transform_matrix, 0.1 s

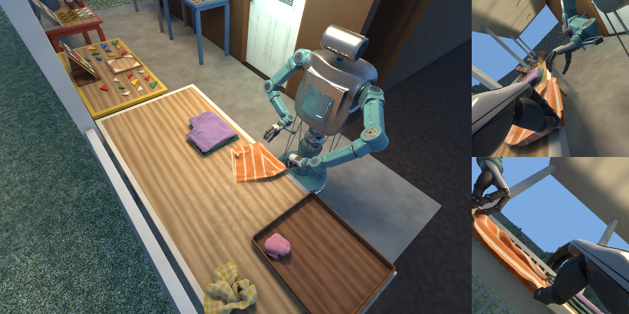R 427 -83 826, 81 8 -59, 58 6 81, 50, tips 15 14 125, 21 79 126, 4 80 125. L 469 159 833, 4 -24 -97, -17 95 -25, 0, tips 12 -42 124, 20 -41 122, 4 -53 127. Base. Camera 1286 649 1970, -40 -49 -77, -80 60 4
right matrix: -0.101 0.583 0.806 0.427 0.995 0.062 0.079 -0.083 -0.004 0.810 -0.586 0.826; gripper: 0.050; thumb: 0.015 0.014 0.125; index: 0.021 0.079 0.126; middle: 0.004 0.080 0.125
left matrix: -0.985 -0.166 0.041 0.469 -0.171 0.955 -0.244 0.159 0.001 -0.247 -0.969 0.833; gripper: 0.000; thumb: 0.012 -0.042 0.124; index: 0.020 -0.041 0.122; middle: 0.004 -0.053 0.127
base: 0.000 0.000 0.000

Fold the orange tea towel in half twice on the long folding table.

right matrix: -0.100 0.449 0.888 0.428 0.995 0.046 0.089 -0.076 -0.001 0.892 -0.451 0.806; gripper: 0.052; thumb: 0.015 0.013 0.125; index: 0.021 0.079 0.125; middle: 0.005 0.079 0.125
left matrix: -0.985 -0.166 0.041 0.470 -0.171 0.955 -0.244 0.159 0.001 -0.247 -0.969 0.833; thumb: 0.019 -0.072 0.111; index: 0.019 -0.030 0.116; middle: 0.005 -0.040 0.120
